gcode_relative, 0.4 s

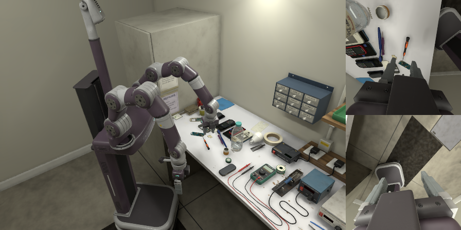R 367 -272 117, 0 0 -100, 0 -100 0, 94. L 469 127 131, -9 24 -97, -92 -39 -1, 41. Camera 563 -998 1030, -22 80 -56, 97 20 -9

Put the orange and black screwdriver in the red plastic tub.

T1 G91 G1 X0.1 Y0.1 Z-33.6
T2 G91 G1 X-0.1 Y0.1 Z-34.1
